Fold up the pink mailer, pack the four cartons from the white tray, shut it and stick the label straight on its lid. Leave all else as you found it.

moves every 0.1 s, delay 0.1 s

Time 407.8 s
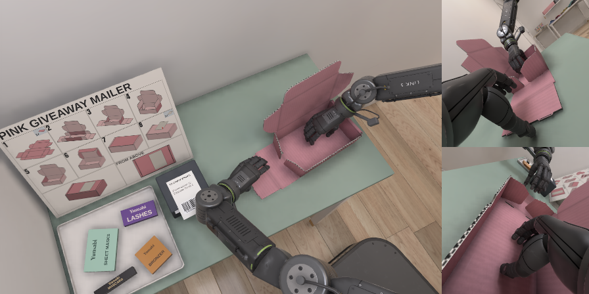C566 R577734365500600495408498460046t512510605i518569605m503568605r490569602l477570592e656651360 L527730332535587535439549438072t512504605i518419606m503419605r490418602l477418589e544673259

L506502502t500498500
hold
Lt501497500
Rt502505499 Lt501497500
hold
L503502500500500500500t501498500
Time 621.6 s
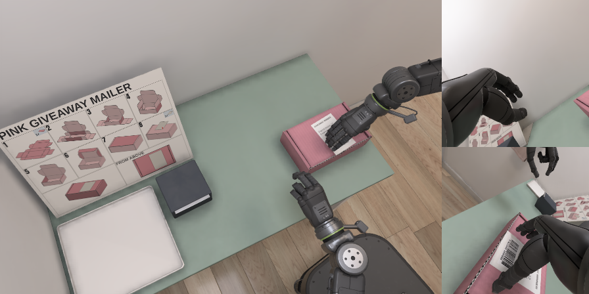C566 R590715356497600498414496449081t512487602i518591604m503592605r489592601l477589585e682651373 L549696317462558572527582449018t513476604i520445605m505446605r492467556l482467550e559689199

R506483506498509503500
hold
hold
hold
R494501505501498499500t500504501i500496501m500496500r500497501l500498501
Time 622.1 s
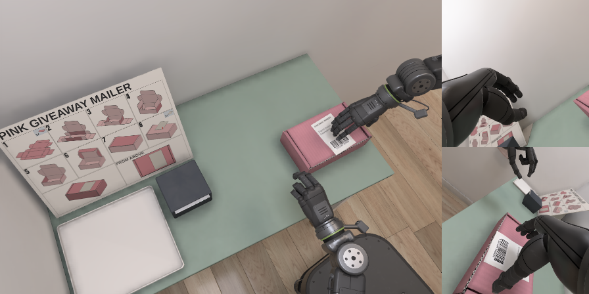C566 R592709359492600497409491460081t512487602i518591604m503592605r489592601l477589585e688647374 L549696317462558572527582449018t513476604i520445605m505446605r492467556l482467550e559689199

R487501511501497499500t500509502i500490502m500491501r500491501l500495503
R481501514501495498500t500512502i500489501m500488501r500488501l500493504
R479500515501495498500t500508501i500490500m500488500r500488500
R478500514502494498500t500508500i500489500m500488500r500488500l500496502
R478501515502495498500t500511500i500488500m500488500r500488500l500497501
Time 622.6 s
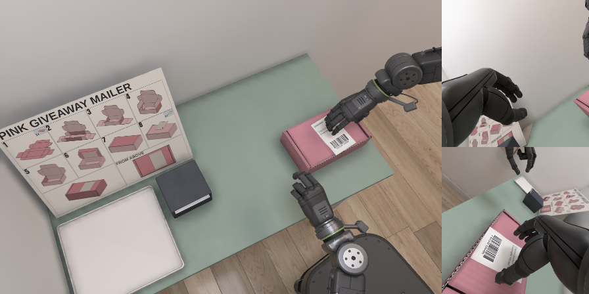C566 R587709363495600497411494455068t513498605i518578605m503579605r489580602l477583588e680649373 L549696317462558572527582449018t513476604i520445605m505446605r492467556l482467550e559689199

R481505514502495498500t500512500i500487500m500488500r500488500l500493503
R484510514502495498500t500512500i500488500m500488500r500488500l500491502
R488516513502495498500t500511500i500488500m500488500r500488500l500487502
R492519511502495498500t500510500i500488500m500488500r500488500l500487500e477508493
R496517506t500510500i500495500r500490500l500489500
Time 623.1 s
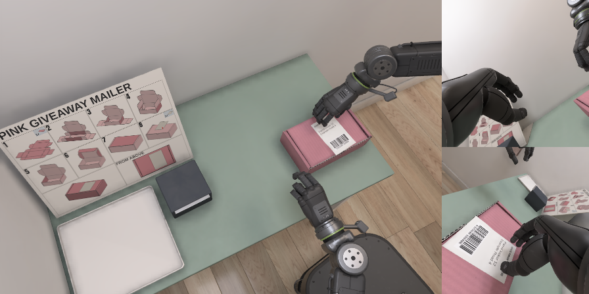C566 R578712370498600499415498448032t513515605i518559605m503560605r489561602l477570592e668653371 L549696317461558572527582449018t513476604i520445605m505446605r492467556l482467550e559689199

R499513503t500510500i500495500m500494500r500495500l500489500
R500509500t500501499m500498499r500497500l500489500
R501507499501500500500t501507497i500492498m500496498
R504505494t500504500i500499500m500499500l500498500
R508503489t500502501l500499500
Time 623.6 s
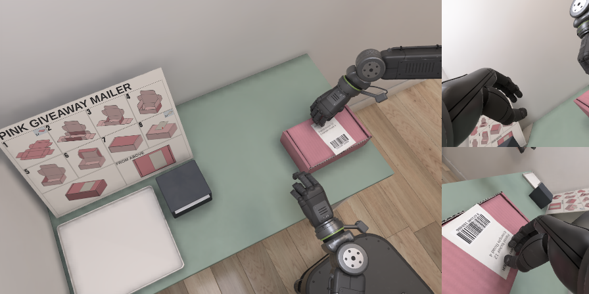C566 R577719372500600500416500445012t513525604i518549605m503550604r489551602l477553592e664655369 L549696317462558572527582449018t513476604i520445605m505446605r492467556l482467550e559689199

R511502486t500500501
R512503485t502503499i500498499m500499500
R511503485t503511497i500494498m500497499
R511503485t503515494i499492497m500496498
R511502484t503512496m500497499
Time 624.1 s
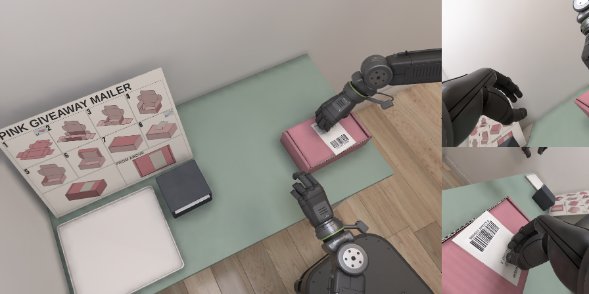C566 R580719367500600501416500445003t511531603i518546604m503548604r489550602l477552592e669655370 L549696317462558572527582449018t513476604i520445605m505446605r492467556l482467550e559689199

R511502485t500493503i500506502m500504502
R511502484
R511502484i501506502e508497502
R511503484t501494501i501505501m500503501e508497502
R511504485t501495501m500502501e508496502
